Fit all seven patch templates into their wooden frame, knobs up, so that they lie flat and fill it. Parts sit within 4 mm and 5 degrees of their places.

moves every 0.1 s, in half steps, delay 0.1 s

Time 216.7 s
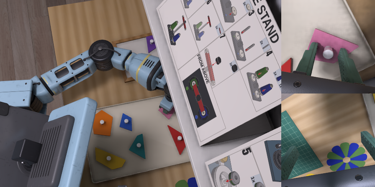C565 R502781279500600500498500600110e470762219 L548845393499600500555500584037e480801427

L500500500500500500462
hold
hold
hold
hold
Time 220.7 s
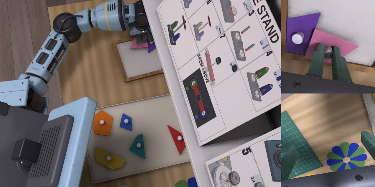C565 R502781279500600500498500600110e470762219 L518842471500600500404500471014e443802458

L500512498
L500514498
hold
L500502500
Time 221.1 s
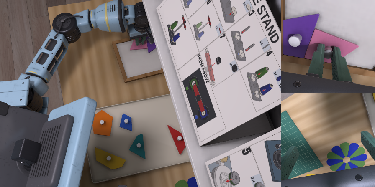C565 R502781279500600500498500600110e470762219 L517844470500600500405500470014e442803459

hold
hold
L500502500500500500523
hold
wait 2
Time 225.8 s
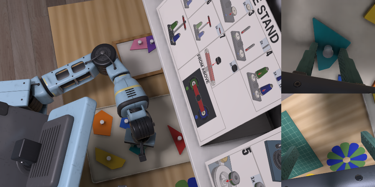C565 R502781279500600500498500600110e470762219 L517845351500600500401500515037e483796420

L500500500500500500500
hold
hold
hold
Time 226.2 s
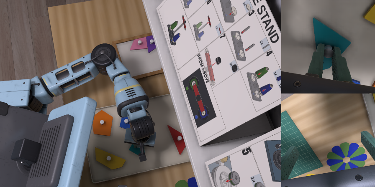C565 R502781279500600500498500600110e470762219 L517845351500600500401500515015e483796420

L500496500
L500478500e498482499
L500458500
L498446509500496500500
L497446523500492500500
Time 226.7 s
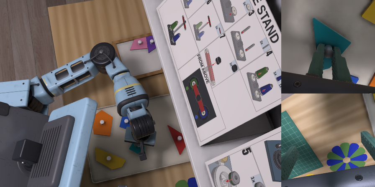C565 R502781279500600500498500600110e470763219 L517841351500600500401500515014e483793420

L495466547500486500500
L494486569500480500500
L493496588500476500500e458500564
L493498598500474502500
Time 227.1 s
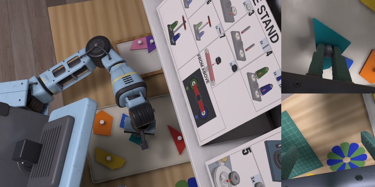C565 R502781279500600500498500600110e470763219 L516833358500600500400500507014e478790426

L490500601500474502500
L490504601500476500500
L489500599502476500500
L489498599502474500500e444510551
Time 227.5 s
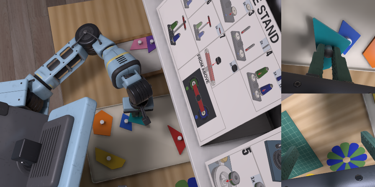C565 R502781279500600500498500600110e470762219 L514833382500600499401500486014e466793441

L492498601500474500500e441508547
L492500603500476500500
L492502605500476502500
L492500601500474502500
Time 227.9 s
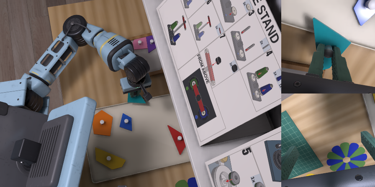C565 R502781279500600500498500600110e470762219 L512833404500600499406500467014e453796452

L491500597502474500500
L492500593502476500500
L493502580500476500500
L493508565500478500500
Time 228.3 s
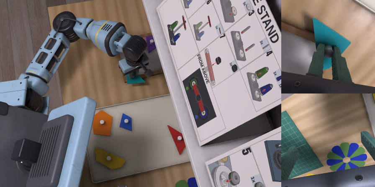C565 R502781279500600500498500600110e470762219 L510833425500600500414500450014e443799458

L494524543502484500500
L496538526502490500500e481506507
L499538513
L501528504500498500500
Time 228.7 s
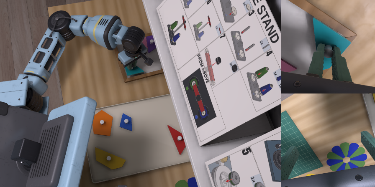C565 R502780279500600500498500600110e469762219 L508836435500600500420500440014e438802460

L500516500
hold
hold
hold
L500500500
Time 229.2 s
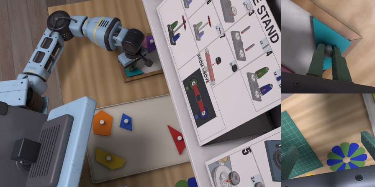C565 R502781279500600500498500600110e469762219 L508842436500600500421500438014e437803461

L500502500498500500500
L502506500494500501500
L502510500494500501500
L500514500
L500514500
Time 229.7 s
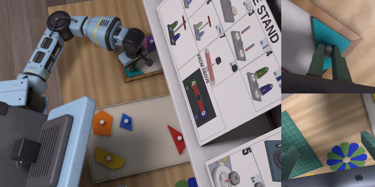C565 R502781279500600500498500600110e469762219 L508843436499600497421498438014e437803461

hold
hold
hold
L500504500498500500523
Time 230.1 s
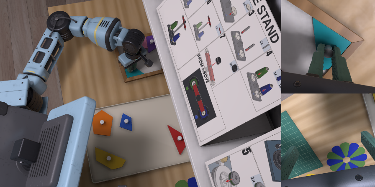C565 R502781279500600500498500600110e469762219 L508844436500600497421498438014e437803461

hold
hold
hold
L500486500
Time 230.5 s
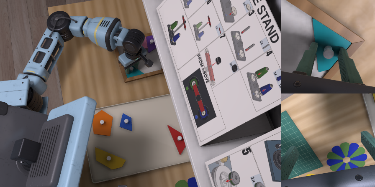C565 R502781279500600500498500600110e469762219 L508845436499600496421497438037e436804461

L500464500
L499452494500502500500
L498458482502508500500
L493472463502516500500
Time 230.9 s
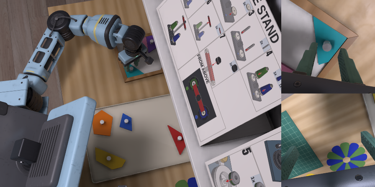C565 R502781279500600500498500600110e469762219 L508837436499600496421497439037e437802460

L487486439502524500500
L484496417500530500500e518488489
L480500402500534500500e524486488
L478500392500536500500e533486484
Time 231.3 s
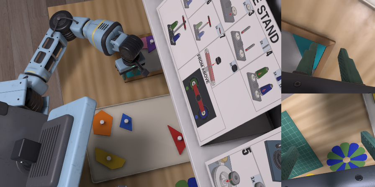C565 R502781279500600500498500600110e470762219 L506835421499600498410498456037e440800459

L476500391500536500500e538486480
L476500391500536498500e545486475
L476500391500534500500e550482469
L476500391500534500500e557480462
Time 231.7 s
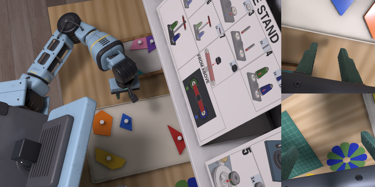C565 R502780279500600500498500600110e470762219 L500835397500600499402500482037e449797455

L476502391500536500500e561482454
L478502390498536500500e563478446
L478500390498534500500
L478498390500534498500
